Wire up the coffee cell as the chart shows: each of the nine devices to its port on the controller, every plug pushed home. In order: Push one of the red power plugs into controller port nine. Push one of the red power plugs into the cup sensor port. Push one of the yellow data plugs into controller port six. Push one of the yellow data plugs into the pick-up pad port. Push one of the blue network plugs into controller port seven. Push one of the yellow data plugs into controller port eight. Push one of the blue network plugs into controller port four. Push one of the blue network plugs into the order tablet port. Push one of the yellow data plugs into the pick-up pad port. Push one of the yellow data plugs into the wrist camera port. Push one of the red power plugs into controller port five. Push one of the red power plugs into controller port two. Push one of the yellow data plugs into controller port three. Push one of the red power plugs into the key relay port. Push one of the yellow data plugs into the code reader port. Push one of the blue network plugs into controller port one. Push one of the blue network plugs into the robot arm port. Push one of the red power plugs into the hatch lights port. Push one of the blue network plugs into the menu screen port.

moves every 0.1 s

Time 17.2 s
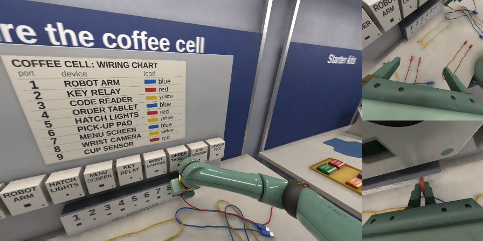C520 R501622360482588544593500537011e581581319 L397584274540577550578501437110e375548175 E476520

hold
hold
R499500505
R498500506
hold
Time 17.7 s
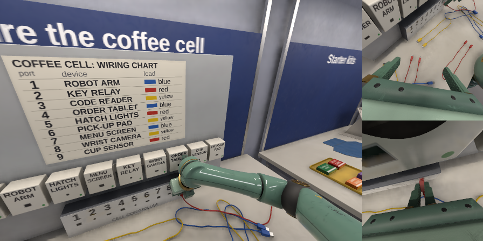C520 R501622361482588543593500537011e581581319 L397583274540577550578501437110e375548175 E476520

L500500501
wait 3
R498500507
hold
hold
R499500505
R500500503
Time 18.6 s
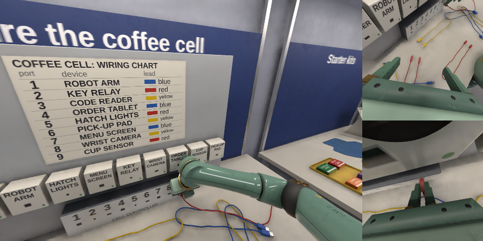C520 R501622361482588543593500538011e581581319 L398583274540577550578501437110e375548175 E476520

R500500501
R501500499
hold
R501500498
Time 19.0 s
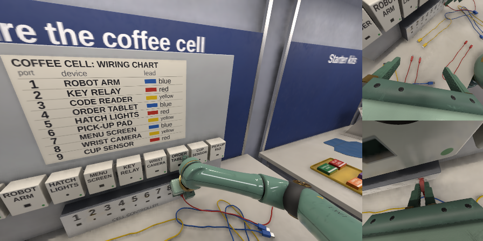C520 R502622360482588545593500537011e582581318 L398584274540577550578500437110e375548175 E476520

hold
hold
R501499498500500500516
hold
R501499498
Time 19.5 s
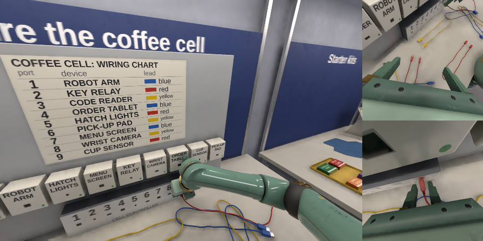C520 R502622360482587545593500537027e582581318 L398584274540577550578500437110e375548175 E476520

hold
hold
hold
R501497498
R501495497
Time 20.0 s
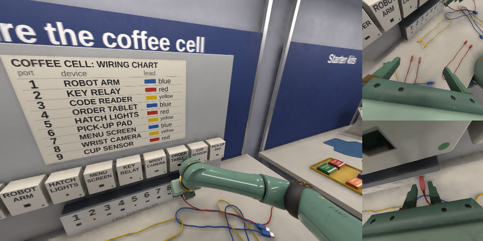C520 R502621359482588545593500537027e582581318 L398584274540577550578500437110e375548175 E476520

R502490495
R503486493
R505483491500499500500
R507482492499498500500
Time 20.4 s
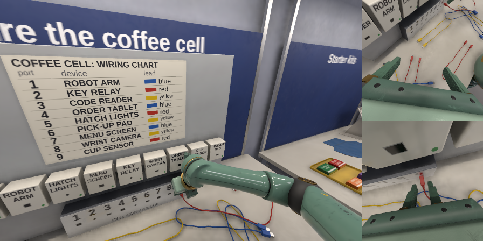C520 R504615356481587545592500538027e584578319 L398584274540577550578500437110e375548175 E476520

R511485495499495499500
R515489498500492499500
R520495502500489500500
R524499505500486500504
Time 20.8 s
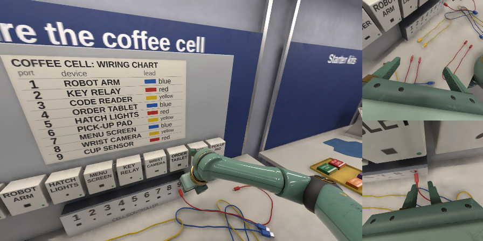C520 R511612356476588542587500550027e592575317 L398584274540577550578500437110e375548175 E476520

R525501507500484500500
R525500507500484500500
R525500507500485501497
R526501508500484501500
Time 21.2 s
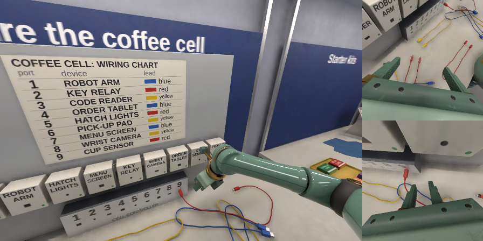C520 R521612359467588535573500569028e604571311 L398584274540577550578500437110e375548175 E476520

R526502507500484500500
R525501507500484500500
R525501507500484500500
R527502507500484500500
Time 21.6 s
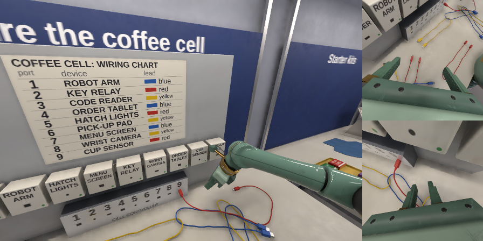C520 R532613362459588526554500584028e612568305 L398584274540577550578500437110e375548175 E476520

R527501506501484500500
R526501507501484500504
R526501507500484500500
R526501507500484500497
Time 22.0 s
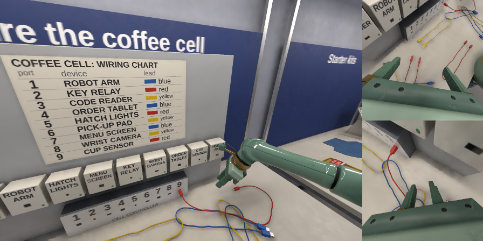C520 R544613365454587516533500594032e616565302 L398584274540577550578500437110e375548175 E476520

R527501506500484500500
R527501506500484500500
R527501506500484500500
R527501506500484500500
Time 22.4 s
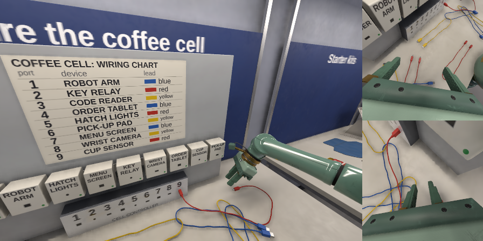C520 R555614368451587504510500600029e616565302 L398584274540577550578500437110e375548175 E476520

R527501506500485500500
R527501507500485500500
R527502506500484500500
R527502506500484500500
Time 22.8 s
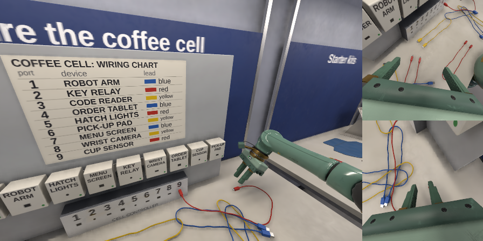C520 R567614371451587493486500599029e613566305 L398584274540577550578500437110e375548175 E476520

R525503507500485500500
R522503508501487499500
R517506509501490499500
R511509510500492499500
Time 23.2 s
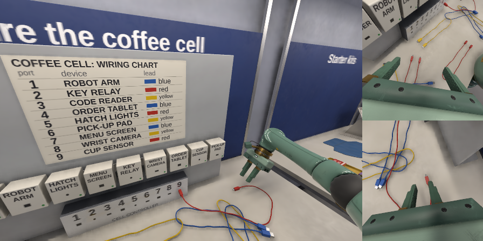C520 R576616375452586485469500595029e606568310 L398583274540577550578501437110e375548175 E476520

R504511509
R499512508500499499500
R498509506
R499505505
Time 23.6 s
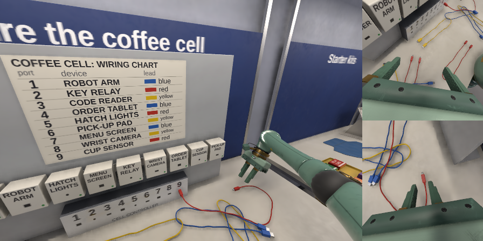C520 R575621378453586483466500594029e599569315 L398584274540577550578500437110e375548175 E476520

hold
R500501501
hold
hold
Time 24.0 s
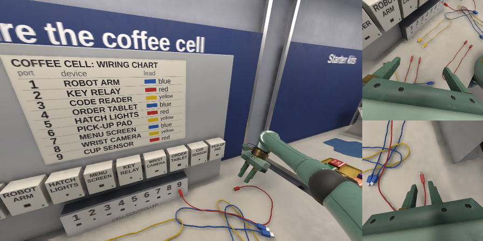C520 R575621379453587483466500594029e597569316 L398584274540577550578500437110e375548175 E476520

R499501499
R498504499
R497508498
R495511498
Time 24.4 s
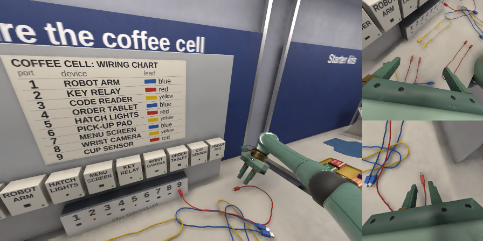C520 R574624378453587483466500594029e597570316 L398584274540577550578500437110e375548175 E476520

R494513497
R493515497
R493514497
R494512497501500500500
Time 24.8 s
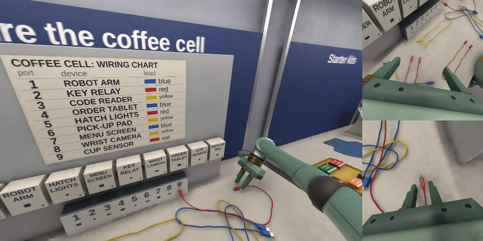C520 R571630377453587483466500594029e597573315 L398584274540577550578500437110e375548175 E476520

R495510498
R496507499
R497504499
R498502499
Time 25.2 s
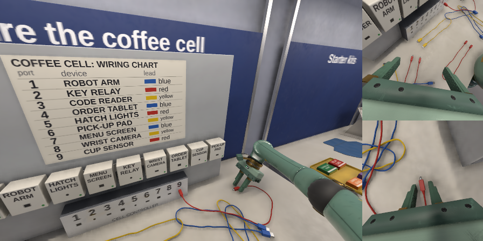C520 R570633376453587484466499594029e597575314 L398584274540577550578500437110e375548175 E476520

hold
hold
hold
R500500499500500500471
hold
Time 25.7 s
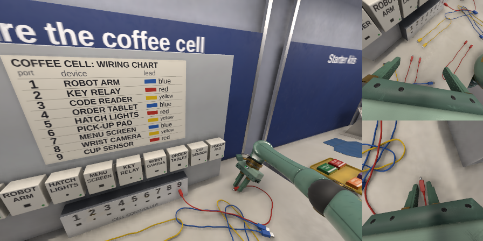C520 R570633376453587484466499594011e597575314 L398584274540577550578500437110e375548175 E476520

hold
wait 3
R501497499500501500500
R501494498500502500500
R502490495500504500500
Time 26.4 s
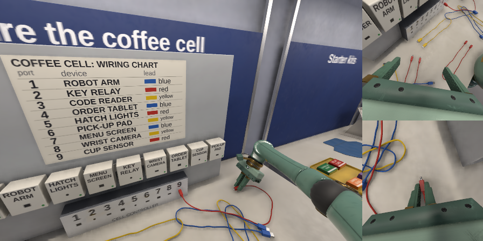C520 R570632376453587485468499595011e599575313 L398584274540577550578500437110e375548175 E476520

R502487493500505500500e520492490
R503483492500507501500
R501481491500509501500
R498481491500511500500
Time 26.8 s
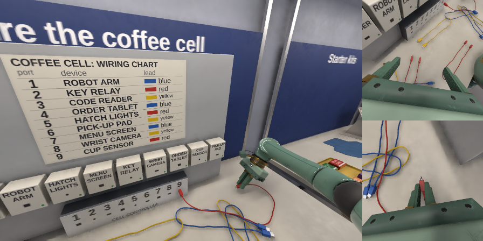C520 R571625373452587490478499598011e608571307 L398583274540577550578500437110e375548174 E476520

R493482491499512500500
R488484491499513501500
R485486490500515501500
R484487490500516500500
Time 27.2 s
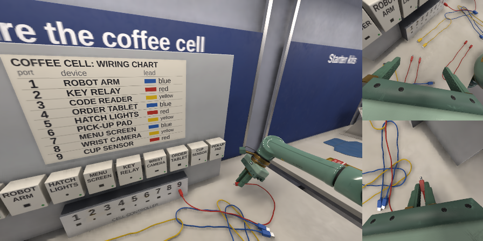C520 R566619369451587500498499600011e617565301 L398583274540577550578500437110e375548174 E476520

R484486490500516500500
R484487491500516500500
R483487490500516501500
R483487490500516501500
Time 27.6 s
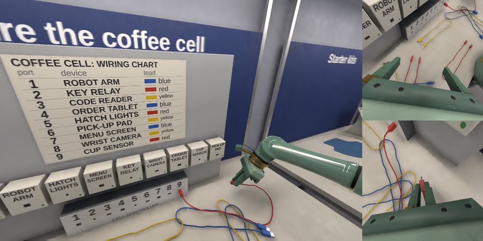C520 R559613365452587512522499597011e622560296 L398583274540577550578500437110e375548175 E476520

R483486490500515500500
R483486491500516500500
R483486492500516500500
R483485494500516500500
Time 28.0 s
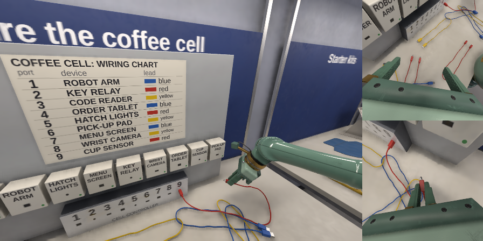C520 R552608361457587523545499589011e623557295 L398583274540577550578500437110e375548175 E476520

R482485495500516500500
R481484496499516500500
R480483497499516500500
R480484498500516500500
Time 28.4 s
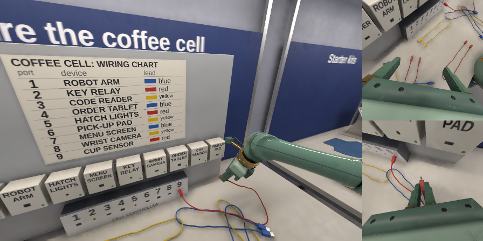C520 R543601359463588531564499577011e621558298 L398583274540577550578500437110e375548175 E476520

R480484499500516500500
R480484499500517500500
R481483498500517500500
R481484498500516500500
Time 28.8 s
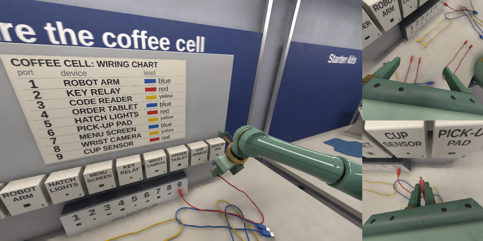C520 R535594359472588540581499558011e614562305 L398583274540577550578500437110e375548175 E476520

R481485498500515500500
R483487501500513500500
R486490504500510500500
R489494508500506500500
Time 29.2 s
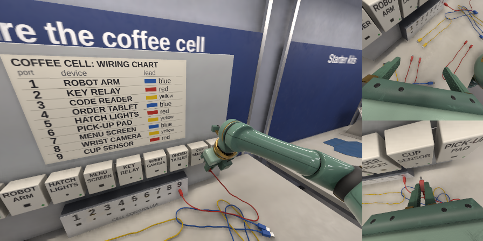C520 R528589359480588544591499542011e604563313 L398583274540577550578500437110e375548175 E476520

R492497510500503500500
R494498511
R496499511
R497500508
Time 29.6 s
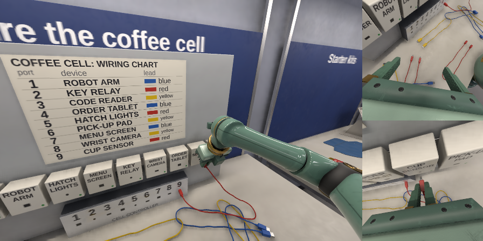C520 R525588364482588544592499540011e599563316 L398583274540577550578500437110e375548175 E476520

R498500504
R500499502
hold
hold
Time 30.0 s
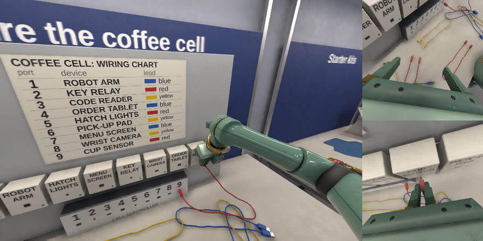C520 R524588365482588545592499540011e599563317 L398583274540577550578500437110e375548175 E476520

R500500499
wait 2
R500500500499501500500
R500500501498501499500
R499500501498501499500
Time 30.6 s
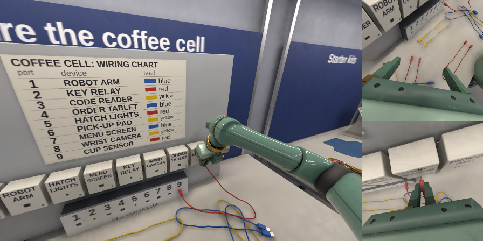C520 R524588366483588543592499539011e598563317 L398583274540577550578500437110e375548175 E476520

R499500501
R499500502
R499499503
R500499502
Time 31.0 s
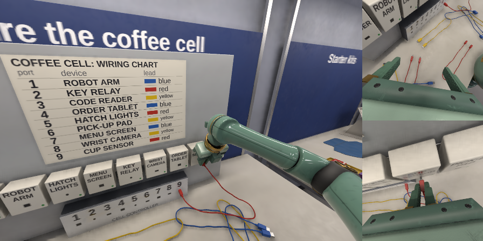C520 R524588367483589543592499538011e597563318 L398583274540577550578500437110e375548175 E476520

hold
hold
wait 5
R499500501
R499500503
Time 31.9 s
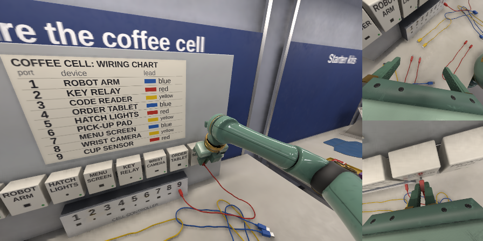C520 R523588367483589543592499538011e596563318 L398583274540577550578500437110e375548175 E476520

R499500503
R499500504
R498500505
R498500505
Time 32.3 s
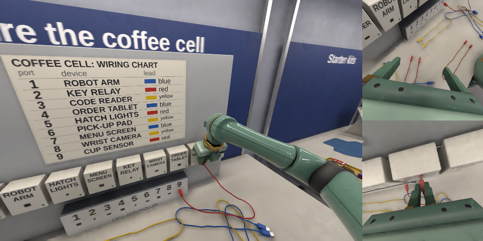C520 R523588368483589542592499538011e596563319 L398583274540577550578501437110e375548175 E476520

R498500505
R498500506
R498500505
hold
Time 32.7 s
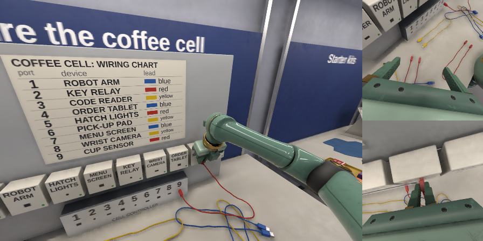C520 R523588369483589542592499538011e595564319 L398583274540577550578501437110e375548175 E476520

R499500503
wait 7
R499500502
R500500500
R500500499
R500500498
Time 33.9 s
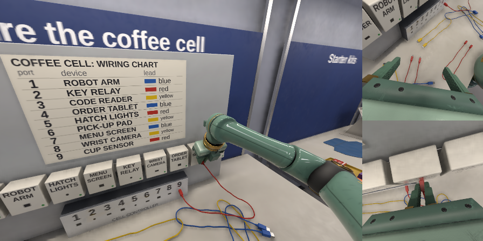C520 R523588369483589543592499538011e595563318 L398583274540577550578500437110e375548175 E476520

hold
hold
R500500498499500500515
hold
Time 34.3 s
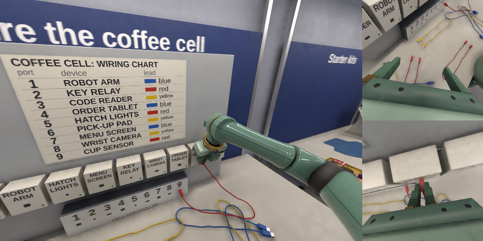C520 R523588368483589543592499538013e595564318 L398583274540577550578500437110e375548174 E476520

hold
hold
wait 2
R501497499
R502494497
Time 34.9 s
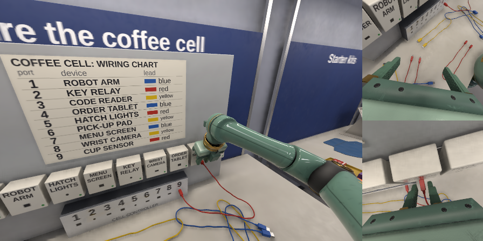C520 R523588368483589542592499538026e595563318 L398583274540577550578500437110e375548175 E476520

R503489495
R502486493
R501484490501499500500
R499484487500497500500
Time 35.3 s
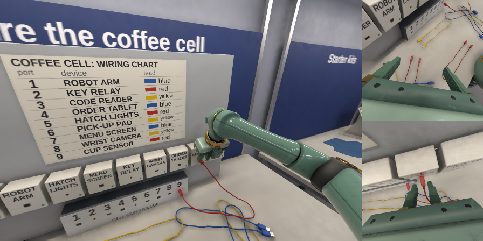C520 R524583365483589543592499539026e597560318 L398583274540577550578500437110e375548175 E476520

R493489482500494500500
R485496478500491500505
R476504473500488500500
R471509470499485500500
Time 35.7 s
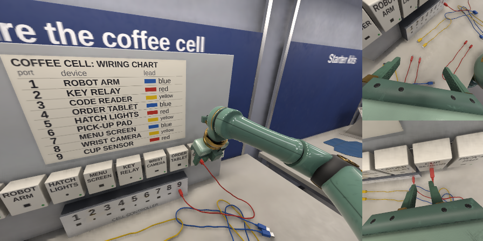C520 R518581356478589541587499550031e596559319 L398583274540577550578500437110e375548175 E476520

R468512467499483500500
R467513467500483500500
R467514466500483500500
R468514467500483500500
